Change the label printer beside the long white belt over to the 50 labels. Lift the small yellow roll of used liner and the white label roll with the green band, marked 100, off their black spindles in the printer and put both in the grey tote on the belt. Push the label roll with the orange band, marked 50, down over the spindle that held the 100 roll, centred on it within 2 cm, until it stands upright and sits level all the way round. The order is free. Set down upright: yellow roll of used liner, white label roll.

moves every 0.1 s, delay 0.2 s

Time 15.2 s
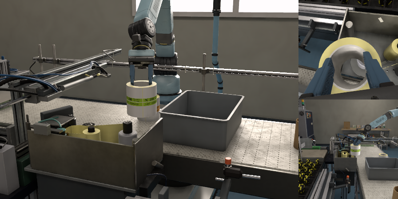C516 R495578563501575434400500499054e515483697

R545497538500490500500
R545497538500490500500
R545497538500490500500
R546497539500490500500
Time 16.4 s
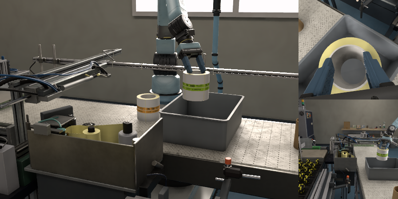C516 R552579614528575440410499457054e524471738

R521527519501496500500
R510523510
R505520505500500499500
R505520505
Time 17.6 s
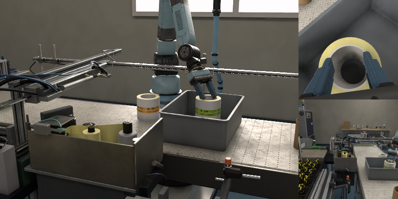C516 R566612626534575443414500449054e527474720

R500506501
R500501501500500500490
hold
R500497501
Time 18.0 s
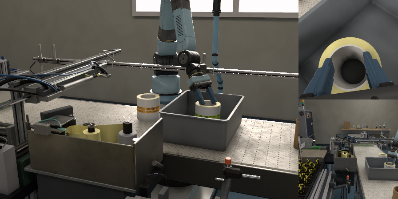C516 R565617626533575443414500449054e530477713

hold
hold
hold
R501491501
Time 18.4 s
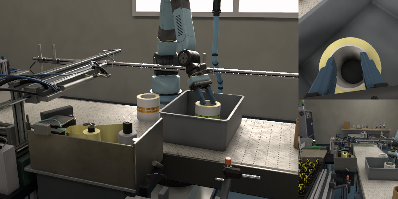C516 R565616626533575443414500449044e530476714

R500483501
R499473501
R497466502
R492468505500499501500
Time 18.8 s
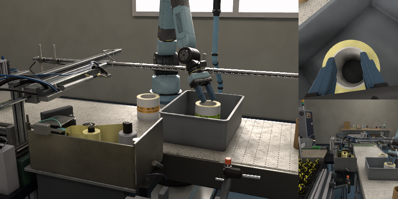C516 R565612626534575443414500449044e529475717

R487474507500498500500
R484478508500497500500
R477483512500494500500
R468490516501489501500
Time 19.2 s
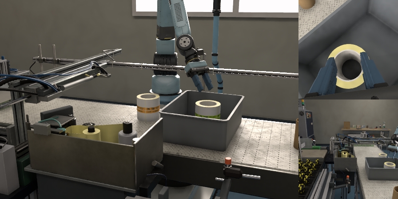C516 R561600628534575444415500447044e524472730

R458496518502487501500
R453499518501487501500
R452500519501487501500
R454499522501487501500
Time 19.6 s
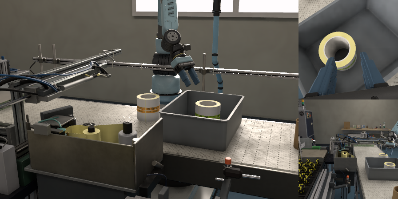C516 R546597634542576450424499435044e523471739

R455499525501488500500
R457500528501489500500
R459500531501489501500
R461499535501488501500
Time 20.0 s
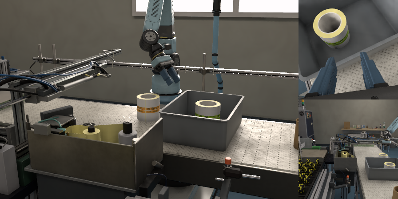C516 R526597643549577459437500422044e519471740

R462500533501488501500
R462501528501487501500
R462503524501490501500
R461505521
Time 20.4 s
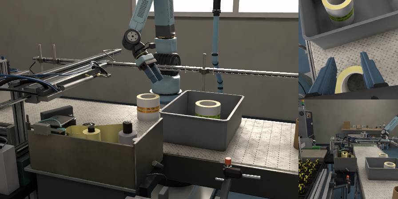C516 R508597657555578469451500413044e517471741

R467505517
R476505512
R486502508
hold
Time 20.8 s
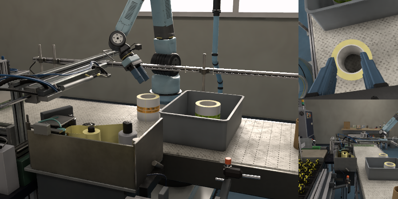C516 R493600665556578473457500410044e511472737

hold
hold
hold
hold
R500499500
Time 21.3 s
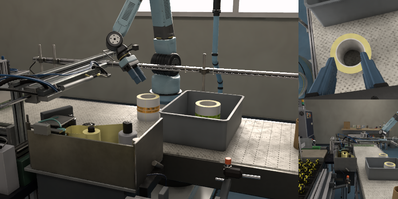C516 R491600666556578473457500410044e509472736

R500499499
hold
hold
R501500500
R506506497
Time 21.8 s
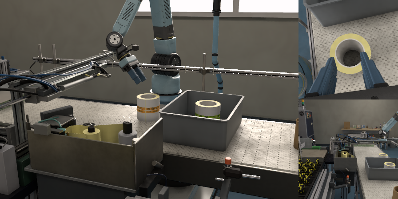C516 R491601666556578473457500410044e509472736

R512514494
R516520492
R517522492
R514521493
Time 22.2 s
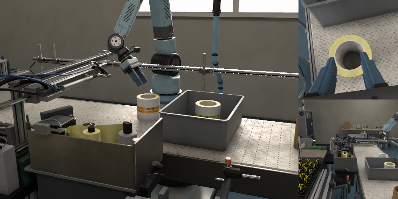C516 R493604664556578473457500410044e508472734

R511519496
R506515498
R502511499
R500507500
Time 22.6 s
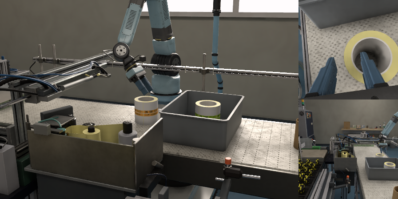C516 R499614662556578474457500410044e504474726

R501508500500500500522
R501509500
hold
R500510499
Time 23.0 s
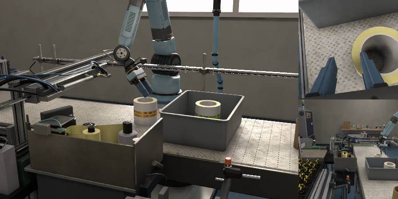C516 R500616661556578472457498410043e502475724

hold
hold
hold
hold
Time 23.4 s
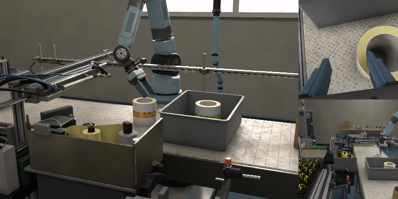C516 R500616662556577471457497410063e502475724

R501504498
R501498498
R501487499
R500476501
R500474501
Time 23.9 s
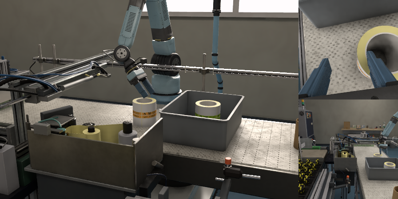C516 R500616661556578471457498410065e503475724

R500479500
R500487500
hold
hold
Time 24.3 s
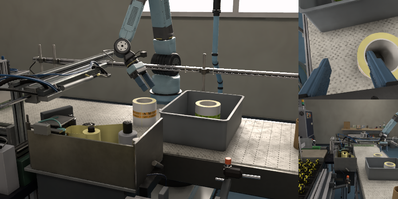C516 R500607661556578473457500410065e508473732

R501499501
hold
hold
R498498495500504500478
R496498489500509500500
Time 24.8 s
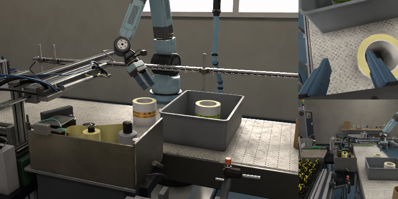C516 R500606661556578473457500410065e509473732

R495498485500512500500
R494498483500514500500
R492499482500515500500
R492499482500516500500
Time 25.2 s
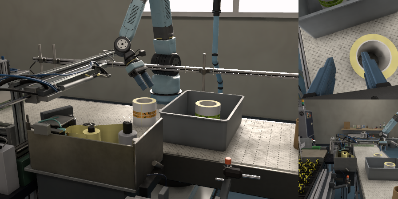C516 R498606656552578466445500416044e509473732

R493499482500516500500
R494500484499515500500
R495504485499512500500
R497509487500509500500
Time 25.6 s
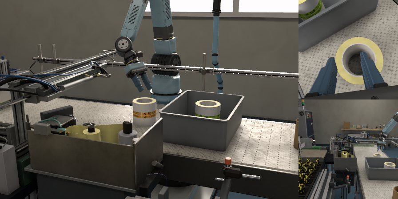C516 R495606648543578455427501431043e509473731

R500515490
R502520494
R502518497
R501513499
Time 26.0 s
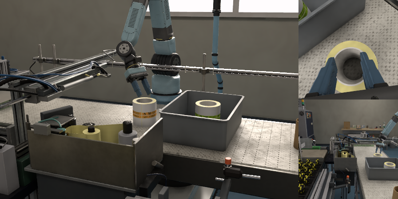C516 R495612643538578451420501439043e507474727

R500507500
R500504500500501501522
R500501501
R500500500500500500500
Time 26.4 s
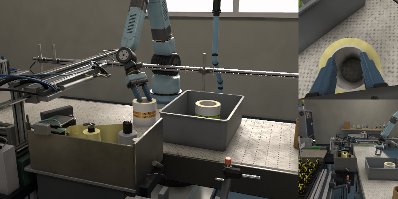C516 R495618642538578451420500440043e503476720

R500500500
hold
hold
hold
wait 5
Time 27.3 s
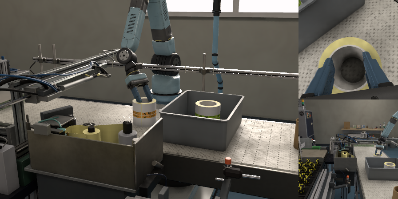C516 R495618642537578450420500440052e503476720

R500494500
R500488501
R500478501
R500472501
R500473500
R500478500
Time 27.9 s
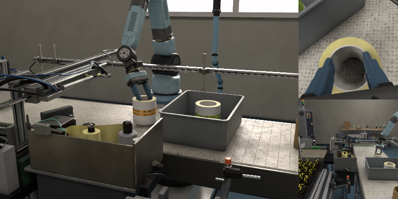C516 R495614642537579451420500440052e505475723

R500487500
hold
hold
R500496501
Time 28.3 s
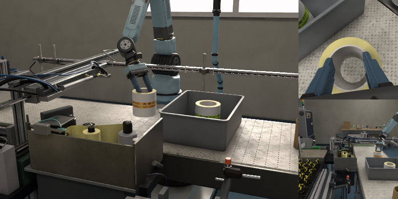C516 R495606642537579451420500440052e509473730

hold
hold
hold
hold
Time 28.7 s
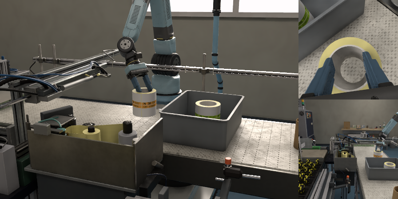C516 R495606642537579451420500440052e510473730

hold
hold
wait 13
R499493496499501500500
R498488490499502500500
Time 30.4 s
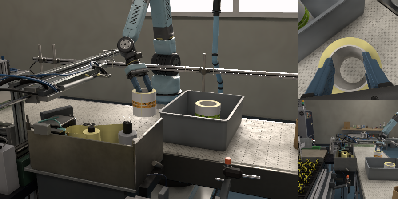C516 R495606642537579451420500440052e510473730

R497482481500503500500
R495477474500505500500
R494471467500507500500
R493467462499507500500
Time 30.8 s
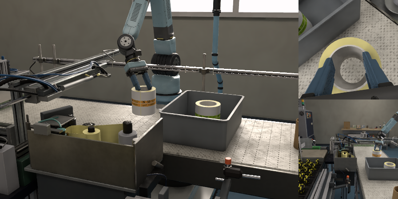C516 R494601636535578449418500443052e510473731

R493466458499507500500
R491468456500508500500
R492471454500508500500
R491475453499508500500
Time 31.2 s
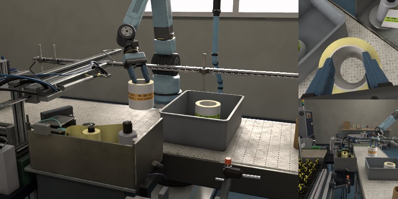C516 R492589619530579446412500452051e512473730

R491478452499511500500
R490481450499513500500
R490484449499514500500
R489488449499515500500
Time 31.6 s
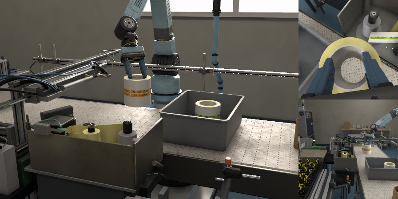C516 R488580598521579442406500465051e510475721

R490491449499515500500
R489494449499515500500
R489495449499515500500
R489497451499514500500
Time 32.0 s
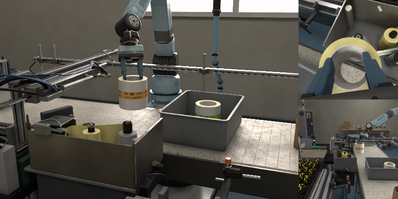C516 R484576575508578439401500486051e511479707

R491503458499513500500
R493510468499511500500
R496520479499506500500
R496527487
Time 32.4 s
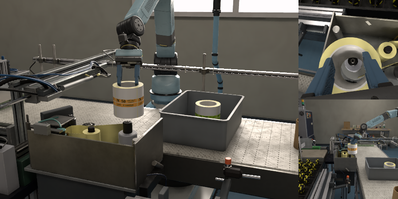C516 R481578555496578438400500506051e517487690

R497525495500501500500
R500517500
R500507502
hold
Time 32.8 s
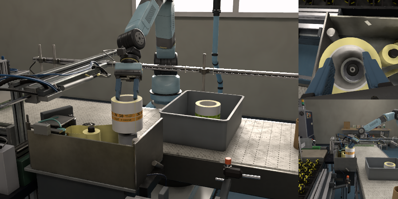C516 R480589549494578438401500510051e517493680

hold
hold
hold
hold
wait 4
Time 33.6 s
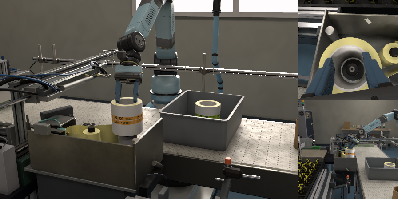C516 R480591550494578438401500510051e516494679

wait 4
R501498502
R501500502500500501500
R500501501
R500502501
R500502501
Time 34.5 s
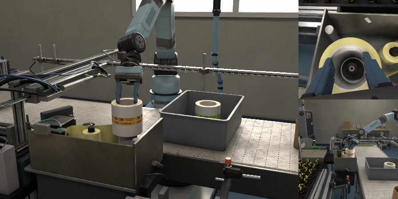C516 R480592550493578438401499510051e517494679

R501502501
hold
R500498502
hold
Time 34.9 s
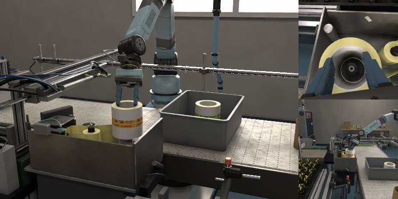C516 R480594550493578438401499510051e516494678

hold
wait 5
R501506501
R501517501
R500526501
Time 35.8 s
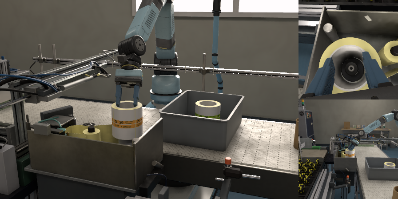C516 R480595550493578438401499510051e516495678

R499527501
R500527501
R501525502
R500517502
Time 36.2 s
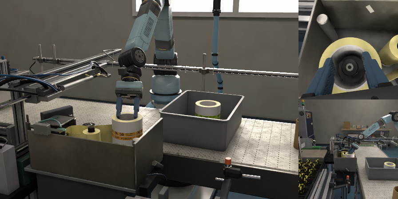C516 R480607549493578438401499510051e512498675

R500511501
R501507501
R501506502
R500503501
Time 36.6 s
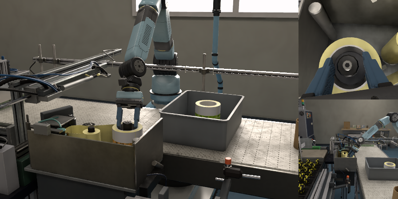C516 R480616550493578438401499510051e508501671

R500500501500500500492
R500499501
R500498501
hold
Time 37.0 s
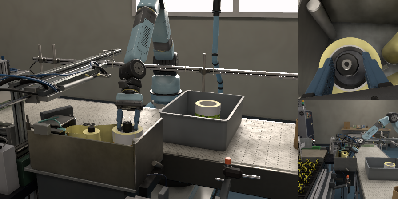C516 R480617550493578437401500510046e506502671

hold
hold
hold
hold
R500492502
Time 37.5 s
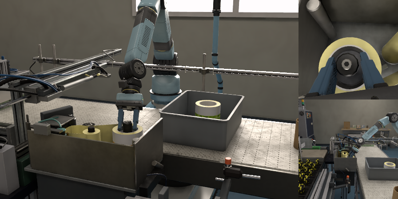C516 R480617550493578438401499510043e507502671

R501484503
R501473505
R500466506500500500539
R492462506499502500500e509486516
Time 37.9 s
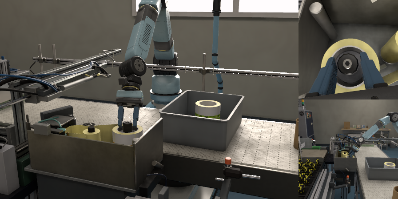C516 R480613551493578438401499510043e508501672

R480466505499504500500
R465482503499508500500
R454498500498511500500
R450508499498512500500
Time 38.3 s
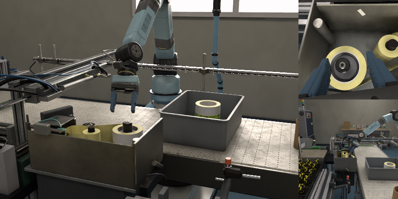C516 R474599552490577437401500515069e512495678

R453506500498511501500
R465505500498508501500
R475502501499506501500
R488500500
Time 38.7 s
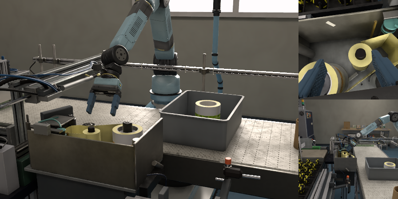C516 R454602551480576438405500530082e509499673

R498498500500501500500
hold
hold
hold
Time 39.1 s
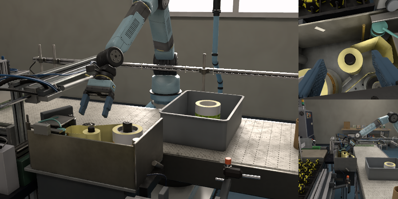C516 R449603551477575438406500534082e508501671

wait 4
R498507497
R497517493
R495525489
R496525488499500500492
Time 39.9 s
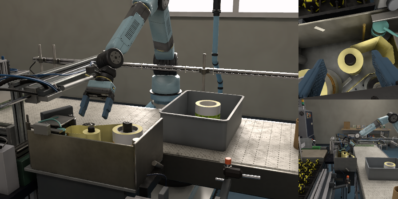C516 R449606550477575438406500534082e507502671

R496526491
R498521495
R499516498
R500512499
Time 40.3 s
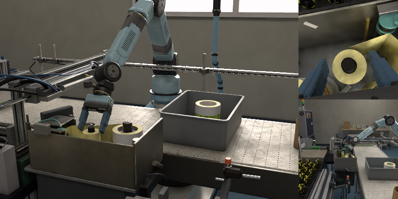C516 R447618546477575438406500534074e502509664

R500505500
hold
hold
R500498501500500500460
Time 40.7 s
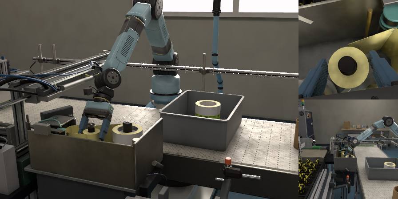C516 R447623545477575438406500534074e499512662

R500498501500500500460
R500498501500500500460
hold
R500498501500500500460
R500498500500500500490
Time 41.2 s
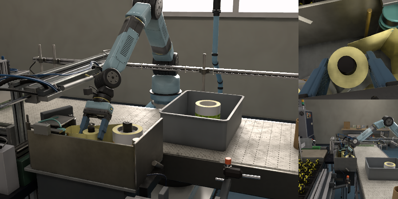C516 R447623545477575438406500534062e499512662

R500498500500500500490
R501498501500500500490
R501498501
hold
hold
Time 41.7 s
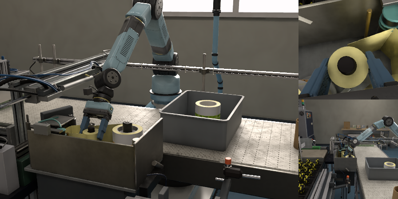C516 R447623545477575438406500534062e499512662

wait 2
R500491500
R500482500
R501469501
R501459501e516486510
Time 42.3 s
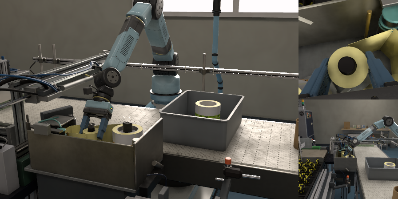C516 R447621545478575438406500534062e500512662

R500450501e518484512
R500445501e519484513
R501444501
R500447501
